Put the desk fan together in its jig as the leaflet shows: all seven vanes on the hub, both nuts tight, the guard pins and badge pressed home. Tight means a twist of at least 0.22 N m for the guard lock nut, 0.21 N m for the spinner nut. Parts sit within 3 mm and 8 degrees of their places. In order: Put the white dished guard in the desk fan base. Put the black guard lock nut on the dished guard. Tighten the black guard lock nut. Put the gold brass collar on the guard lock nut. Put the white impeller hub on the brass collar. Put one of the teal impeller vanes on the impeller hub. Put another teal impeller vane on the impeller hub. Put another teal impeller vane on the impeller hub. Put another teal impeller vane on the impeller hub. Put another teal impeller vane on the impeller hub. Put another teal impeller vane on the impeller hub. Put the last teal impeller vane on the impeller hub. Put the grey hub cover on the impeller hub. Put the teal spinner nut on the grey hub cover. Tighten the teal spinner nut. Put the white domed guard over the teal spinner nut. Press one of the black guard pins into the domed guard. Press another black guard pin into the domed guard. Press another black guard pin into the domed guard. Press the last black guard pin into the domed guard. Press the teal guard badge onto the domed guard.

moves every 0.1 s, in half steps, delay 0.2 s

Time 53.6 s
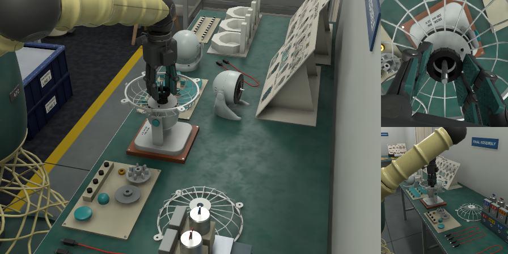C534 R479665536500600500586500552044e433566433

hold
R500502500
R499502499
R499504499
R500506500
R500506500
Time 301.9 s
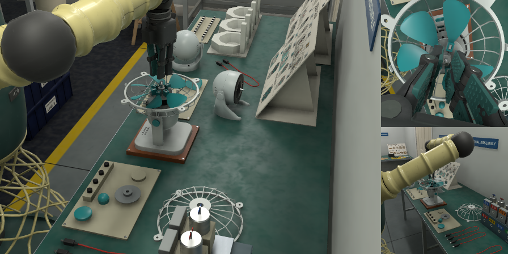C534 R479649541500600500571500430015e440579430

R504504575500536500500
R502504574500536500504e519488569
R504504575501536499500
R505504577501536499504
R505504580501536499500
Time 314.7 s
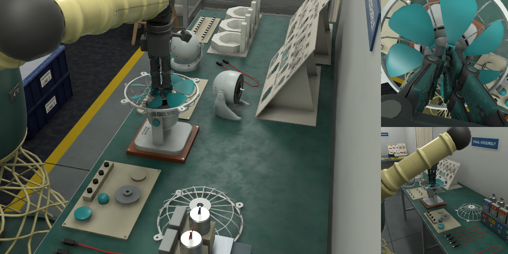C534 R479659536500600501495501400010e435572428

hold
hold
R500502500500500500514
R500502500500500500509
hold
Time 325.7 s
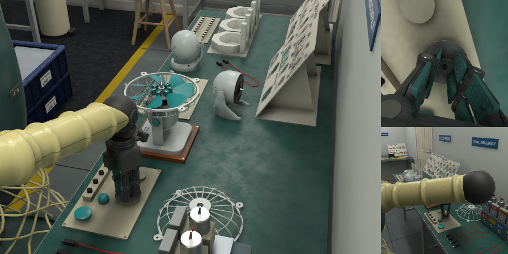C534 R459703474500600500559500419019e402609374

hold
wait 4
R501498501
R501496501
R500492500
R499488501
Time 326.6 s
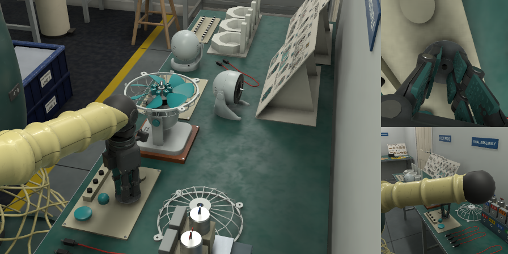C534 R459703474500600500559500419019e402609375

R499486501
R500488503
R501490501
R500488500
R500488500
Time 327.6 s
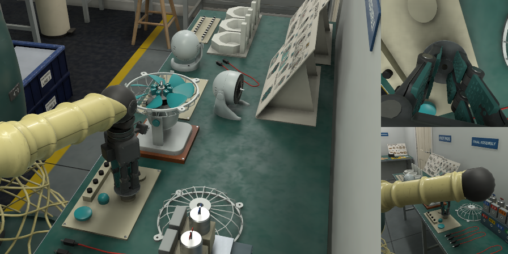C534 R459696475500600500559500420019e401606374

hold
hold
R500488500
R500476500e493498498
R500464500
R501454501
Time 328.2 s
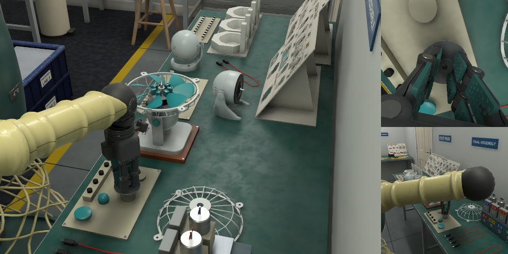C534 R459695475500600500559500419019e400605374

R501438504
R504426507499498501500
R508416515499496501500
R515412522500494500500e506464516
R516410526500494500500e509464519
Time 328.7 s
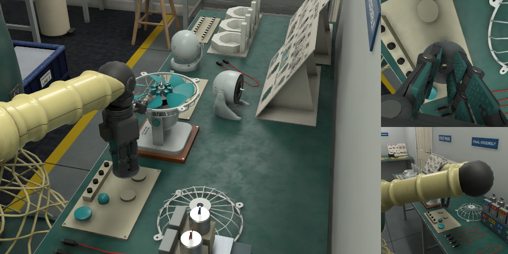C534 R459680475500600500560499420019e397599375

R510412529500492500500e510460523
R511418536500492500500e516460529
R516430547500492500500
R524454565500492500500
R526474579499492501500
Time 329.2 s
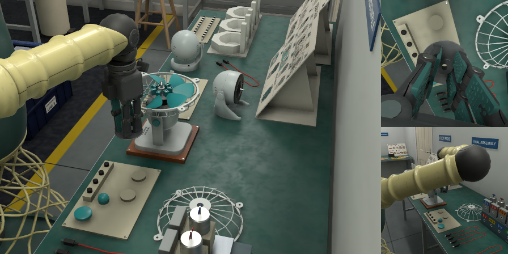C534 R462656483501600500565499424019e400588380

R526486588500492500500
R526488590501492499500
R524490592503490500500e563484569
R525492593501490501500e563488572
R525494593500492500500e557488575
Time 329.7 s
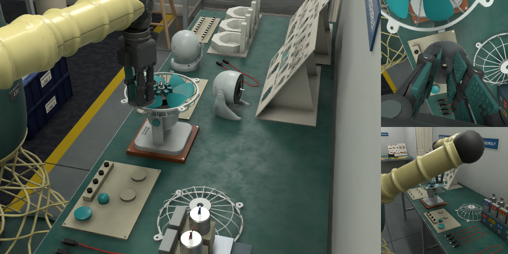C534 R470647506500600499571499430019e418578401

R523494590501492499500e550488573
R520496582501492499500e545492567
R521500570501494499500
R519506553501494499500
R511512536
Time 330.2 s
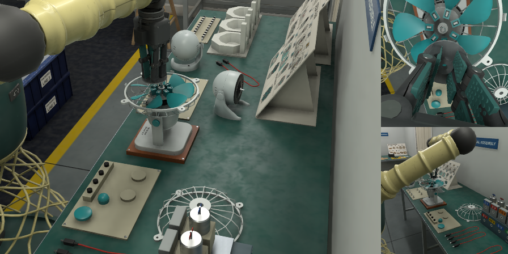C534 R476646528500600499576500435019e430575418

R504518516
R503522503
R501514499
hold
hold
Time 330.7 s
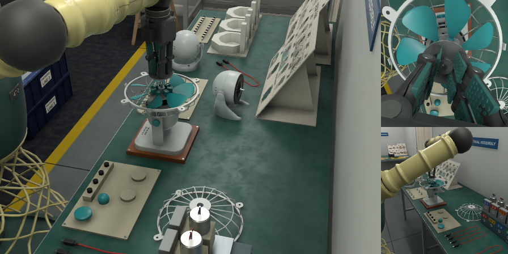C534 R479650537500600500578500437019e436576426

hold
hold
R500502500
R500504500
R501506501
R501508501
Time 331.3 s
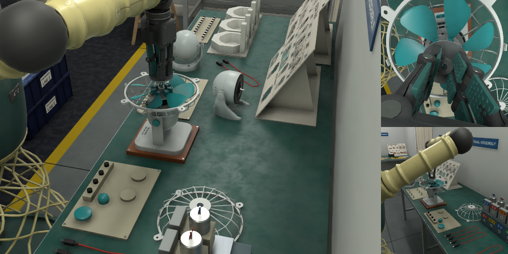C534 R479650537500600500578500437019e436576426

R500508500
R501506499
R501506499
R500506500
R499504501
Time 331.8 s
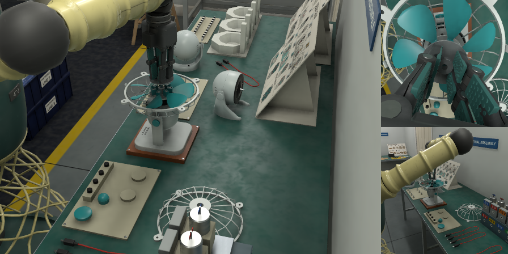C534 R479653537500600500578500437019e437577426

R499502501
hold
hold
hold
R500500500
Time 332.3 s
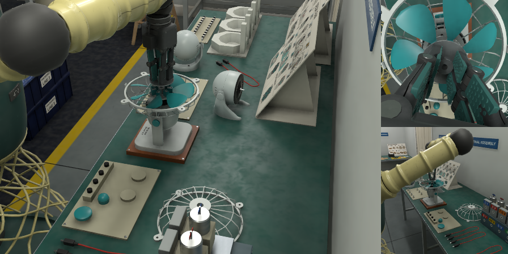C534 R479653537500600500578500437019e437578426

R500502500
R500506500
R500506500
R500506500
hold
R501502501
R500504503
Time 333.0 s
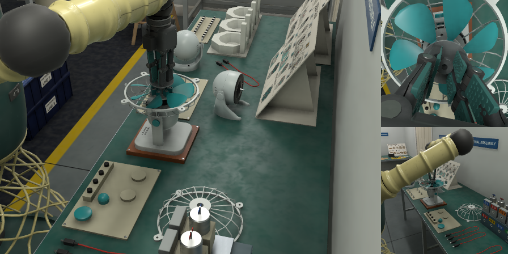C534 R479655536500600500578500437019e437578425

hold
R501506501
hold
R501504501
R501504501
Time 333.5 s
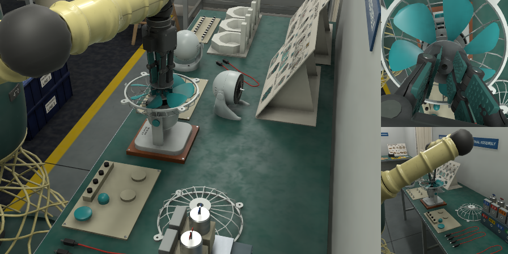C534 R479656536500600500578500437019e437578426

R501506501
hold
hold
R501504501
hold
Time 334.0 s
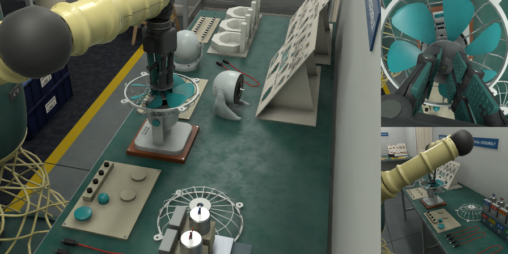C534 R479657536500600500578500437019e437579426

R501506501
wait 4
R501504499
R500506500
R499506501
R498506504
R501506504
R501500501
R500502500500500500500
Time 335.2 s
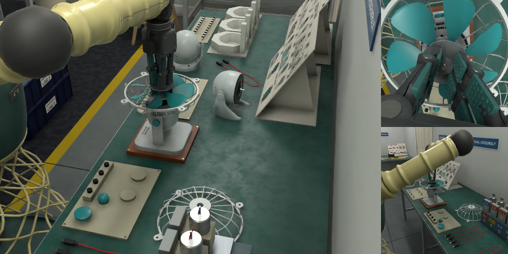C534 R479657537500600500578500437019e437579426

hold
R500504500
R500504500
R500506500
R500506500
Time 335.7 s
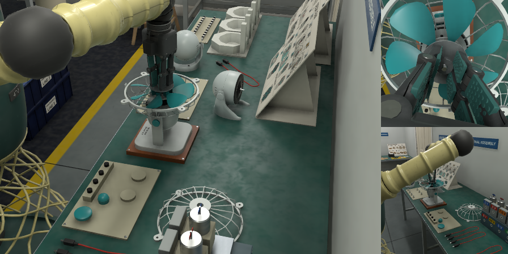C534 R479658536500600499578500437019e438579426

R500506500
R500506500
hold
R500508500
hold
R500506500
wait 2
R500500500
hold
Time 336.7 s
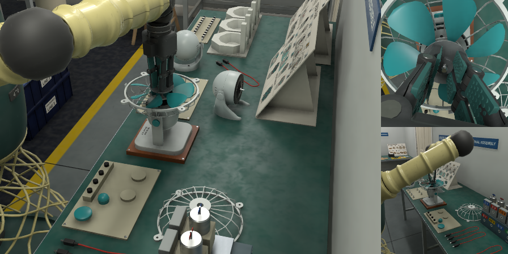C534 R479659536500600500578500437019e438580426

hold
hold
hold
R500500500500500500514
hold
hold
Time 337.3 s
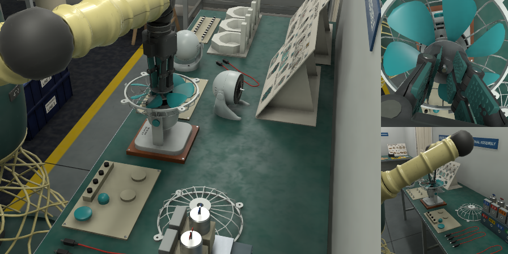C534 R479659536500600500578500437020e438579426

hold
hold
hold
R499488501
R499472501500500500504
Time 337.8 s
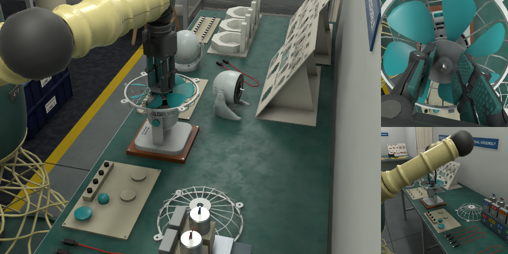C534 R479659536500600500578500437033e438579426

R499460499500498500500
R496456493500494500500
R490466480500484500500
R480482467500474500500
R474496456500468500500
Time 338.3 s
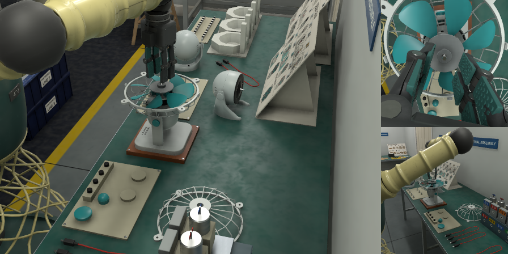C534 R478650535500600500580500440037e435576425

R471502453500466500500
R471506451499464501500
R471508451499464501500
R471506451500464500500
R473502449500462500500e473528449
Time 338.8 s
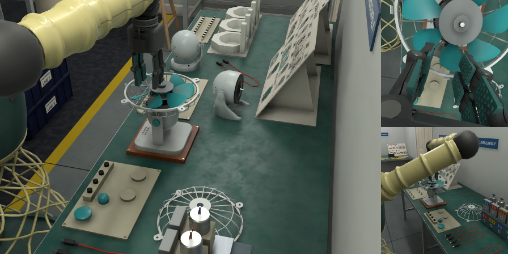C534 R470650521500600500596500472037e427581409

R473502452499462501500e474530451
R471506453499464501500
R473506452499464501500
R473506452499464501500
R473506452499464501500
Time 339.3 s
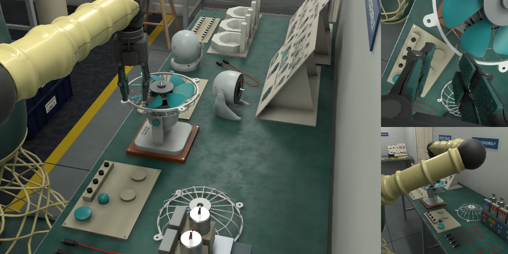C534 R463651509501600500600499504037e421587398

R474504451499464501500
R473502449500464500500
R470504449500464500504
R471510453499464501500
R474518456499464501500e466536463
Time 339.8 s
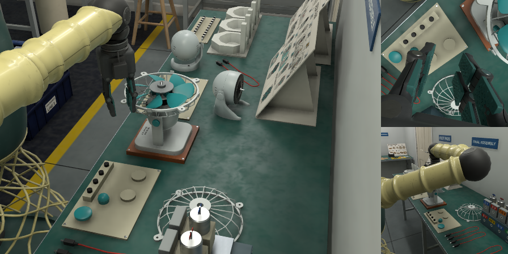C534 R455652493501600500591499541039e407594383

R478532461499464501497
R482544462499464501500
R483548467499464501500
R484548468500464500500
R483548467500464500500
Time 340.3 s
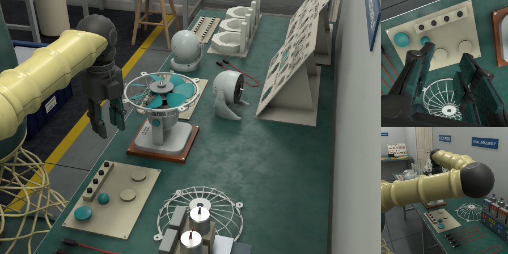C534 R449662482500600499571500570038e398604373

R482550465500464500500
R483552469500464500500
R484556474499466501500
R488566481499470501500e485542484
R493574490500476500500e493544490
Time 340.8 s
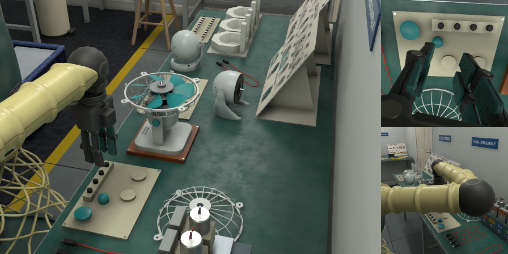C534 R444677473500600500543500590038e389614367

R497572497500484500500
R499562501500488500500
R500546503500490500500
R499532501500494500500
R500516500
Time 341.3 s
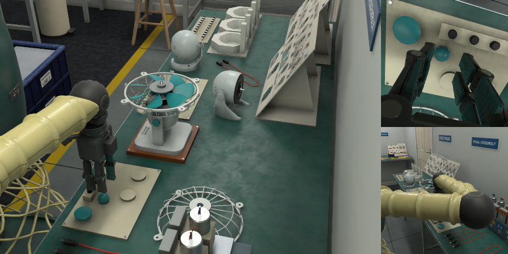C534 R443694472499600500528501596038e390623365

hold
hold
hold
hold
R500504500
R500506497
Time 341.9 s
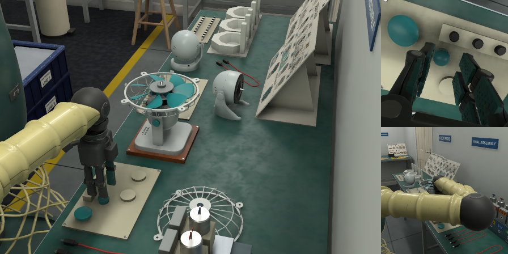C534 R443697472500600500527500596038e390624365

R502510496
R502512496
R500514497
R500512497
R500510500
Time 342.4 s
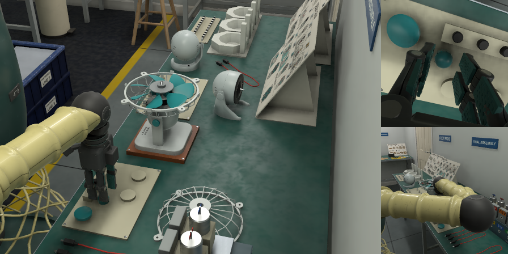C534 R443699471500600500527500596038e390625365

R499508501
hold
hold
R500500500
hold
hold
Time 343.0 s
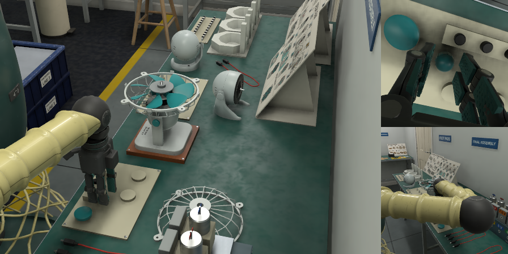C534 R443701471500600500527500596038e389626365

hold
R501500501
R501502501
R501504501
R500504500
R500504500
R500506500
R500508500
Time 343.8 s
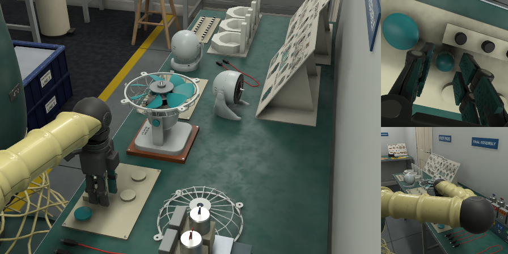C534 R444702471500600500527500596038e390626365

R500506500
R501506501e501510499
R501508501
R501508501
R499504501
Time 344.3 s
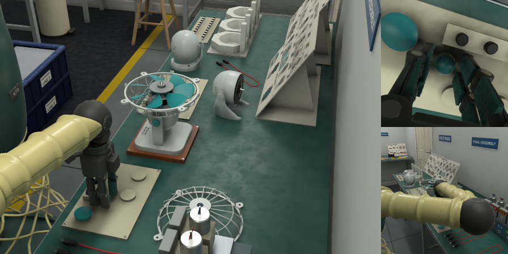C534 R444705470500600500527500596038e390628365

hold
hold
hold
R501500501500498500493
R499500501
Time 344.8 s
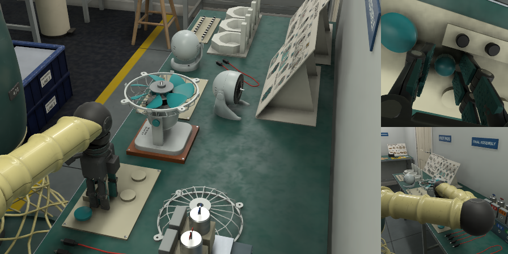C534 R444705471500600500527500596038e390628365

hold
hold
R500498503500500500494
hold
hold
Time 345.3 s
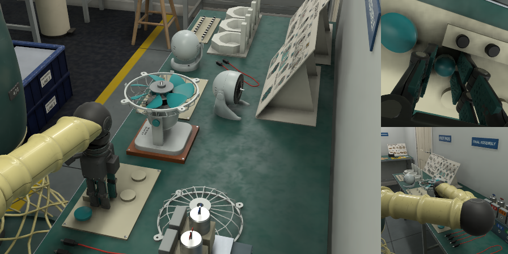C534 R444705471500600500526500597025e390628365

R500500500499500499490
R500500500499500499490
R500500500500500500490
hold
hold
hold
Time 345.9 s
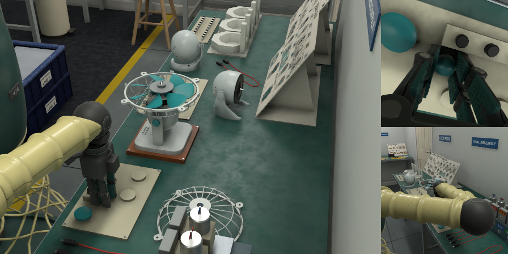C534 R444705471500600500526500597024e390628365

hold
R499498501
R499496501
R500492500
R500488500
R501488501
R501488501
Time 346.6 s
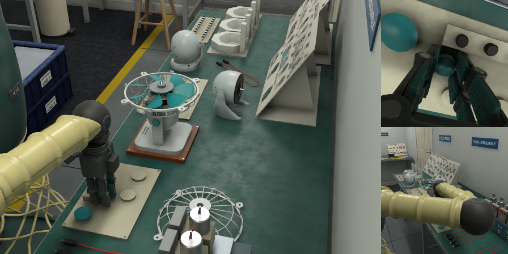C534 R444704471500600500526500597024e390627365

R501488501
R500488503
R499488501
R499488501
R499488501
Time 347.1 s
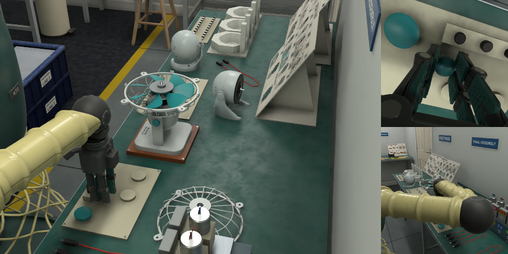C534 R444701471500600500526500597024e389626365

R499488501
R500492500
R500496500
hold
hold
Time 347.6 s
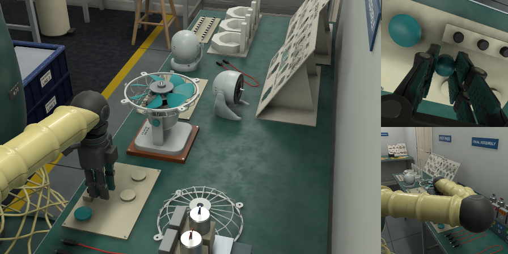C534 R443698471500600500526500597024e389625365

R500488500
R500474500
R499462501
R500454503e496486501
R505444506e501482504
R508432509e507474507
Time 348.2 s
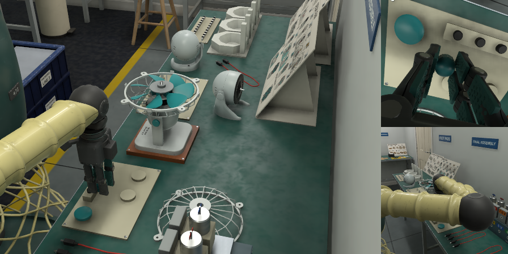C534 R443692471500600500526500597024e388622365

R513422518
R517418528
R517416536
R517418539
R519420542e540458532
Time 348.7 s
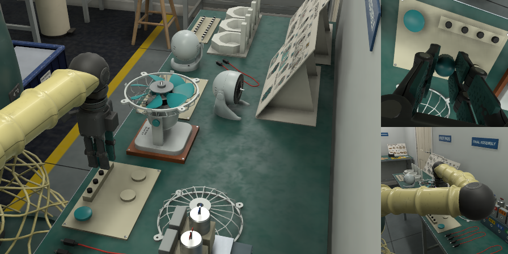C534 R447672475500600500526500597024e393611369

R523422544
R530438548
R536458557
R544474569500498500500
R547484579e575478564
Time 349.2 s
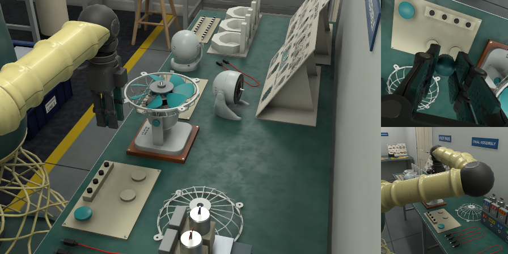C534 R453652488500600499526501597024e406599380

R546492586501496499500
R543494586501496499500
R543490586
R543488586501498499500
R543488583501496499500
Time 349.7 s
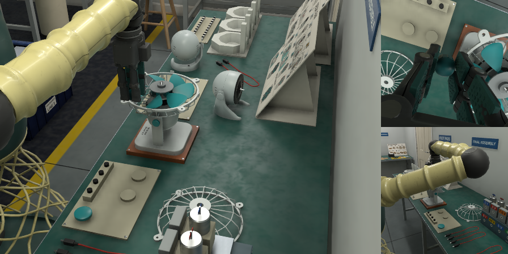C534 R465648510499600499524501597024e426592400

R542488576e551492570
R538494568500498497500e544498563
R533504557
R523510544500498500500
R517514531
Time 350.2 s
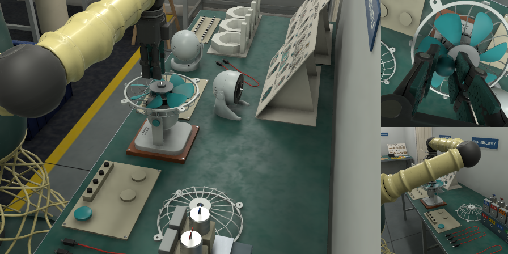C534 R477645531500600499521501598024e439590418

R509520516
R503520506501500499500
R499514501
hold
R500500500
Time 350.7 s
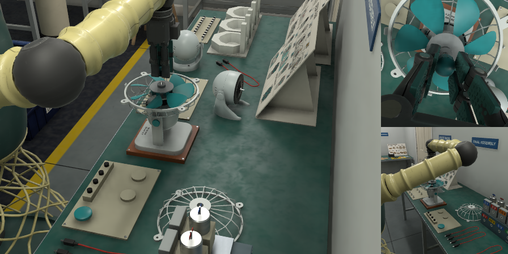C534 R480649536500600499520501598024e442591422

hold
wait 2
R499504501
R496508501
R497510500
R499510499
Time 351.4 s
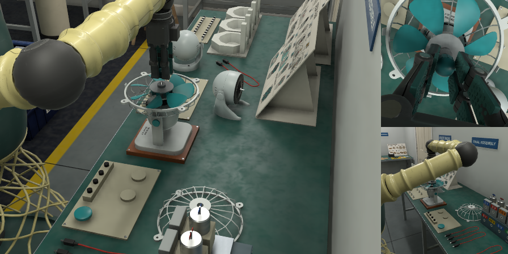C534 R480650536500600500521500598024e442592422

R499510501
R499508501
R499506501
hold
R500500500
